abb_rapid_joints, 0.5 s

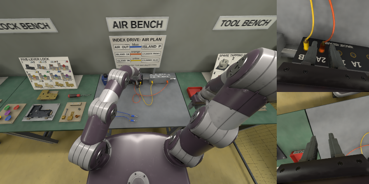R joints 38 17 -3 134 4 29 -41, 304 -369 201, 5 0 -100, 0 100 0, 31. L joints -20 67 1 61 -11 33 28, 640 3 70, 33 -1 -95, 2 100 0, 31. Torso joints 717. Base. Camera 16 -4 784, 58 -2 -81, -3 -100 0
T_ROB_R: MoveAbsJ [38.0,17.3,-2.9,133.9,4.0,29.3,-41.3], vmax, fine, tool0;
T_ROB_R: g_MoveTo 31.5;
T_ROB_L: MoveAbsJ [-20.0,67.1,1.4,61.0,-11.2,32.8,27.6], vmax, fine, tool0;
T_ROB_L: g_MoveTo 31.5;
Set_torso [717.4];
Set_base [0.0,0.0,0.0];

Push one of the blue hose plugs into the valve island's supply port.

T_ROB_R: MoveAbsJ [38.0,17.4,-2.9,133.9,4.0,29.3,-41.3], vmax, fine, tool0;
T_ROB_L: MoveAbsJ [-18.4,48.0,10.5,86.0,10.1,19.6,-20.3], vmax, fine, tool0;
Set_base [-0.1,0.0,0.0];
